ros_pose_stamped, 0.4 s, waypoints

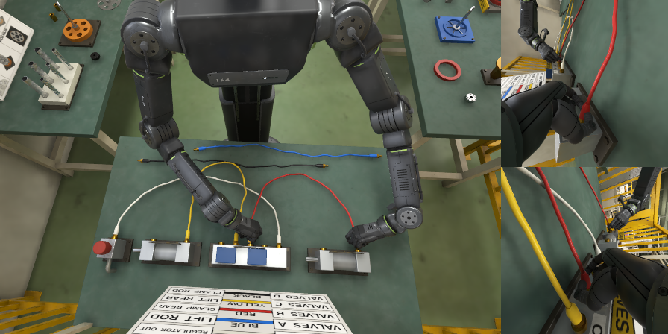R 473 -16 42, 53 -1 -85, 2 100 0, 1, tips 16 30 89, 16 50 92, 5 38 53, -8 36 47, -19 35 43. L 514 337 42, 56 -11 -82, 19 98 0, 1, tips 19 -30 89, 15 -50 92, 5 -37 53, -8 -36 47, -18 -35 43. Base. Camera 546 -10 950, -34 1 -94, 5 100 -1
right_pose: {position: {x: 0.4733, y: -0.0160, z: 0.0419}, orientation: {x: 0.010, y: 0.962, z: -0.003, w: 0.274}}
right_gripper: {position: 0.0009}
right_thumb: {thumb_x: 0.0162, thumb_y: 0.0301, thumb_z: 0.0890}
right_index: {index_x: 0.0156, index_y: 0.0496, index_z: 0.0916}
right_middle: {middle_x: 0.0055, middle_y: 0.0378, middle_z: 0.0528}
right_ring: {ring_x: -0.0082, ring_y: 0.0365, ring_z: 0.0471}
right_little: {little_x: -0.0186, little_y: 0.0349, little_z: 0.0426}
left_pose: {position: {x: 0.5139, y: 0.3375, z: 0.0421}, orientation: {x: 0.093, y: 0.950, z: -0.030, w: 0.296}}
left_gripper: {position: 0.0012}
left_thumb: {thumb_x: 0.0187, thumb_y: -0.0297, thumb_z: 0.0892}
left_index: {index_x: 0.0151, index_y: -0.0496, index_z: 0.0921}
left_middle: {middle_x: 0.0055, middle_y: -0.0375, middle_z: 0.0526}
left_ring: {ring_x: -0.0083, ring_y: -0.0365, ring_z: 0.0470}
left_little: {little_x: -0.0184, little_y: -0.0355, little_z: 0.0429}
base: {forward: 0.0000, left: 0.0000, turn_left: 0.000}

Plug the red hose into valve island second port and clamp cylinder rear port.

right_pose: {position: {x: 0.4867, y: -0.0182, z: 0.0448}, orientation: {x: -0.014, y: 0.954, z: 0.006, w: 0.301}}
right_gripper: {position: 0.0000}
right_thumb: {thumb_x: 0.0185, thumb_y: 0.0513, thumb_z: 0.0760}
right_index: {index_x: 0.0205, index_y: 0.0272, index_z: 0.0744}
right_middle: {middle_x: 0.0055, middle_y: 0.0378, middle_z: 0.0525}
right_ring: {ring_x: -0.0083, ring_y: 0.0366, ring_z: 0.0470}
right_little: {little_x: -0.0179, little_y: 0.0344, little_z: 0.0431}
left_pose: {position: {x: 0.5285, y: 0.3371, z: 0.0443}, orientation: {x: 0.116, y: 0.941, z: -0.041, w: 0.316}}
left_gripper: {position: 0.0000}
left_thumb: {thumb_x: 0.0180, thumb_y: -0.0512, thumb_z: 0.0742}
left_index: {index_x: 0.0212, index_y: -0.0263, index_z: 0.0739}
left_middle: {middle_x: 0.0055, middle_y: -0.0375, middle_z: 0.0525}
left_ring: {ring_x: -0.0091, ring_y: -0.0364, ring_z: 0.0475}
left_little: {little_x: -0.0181, little_y: -0.0350, little_z: 0.0430}
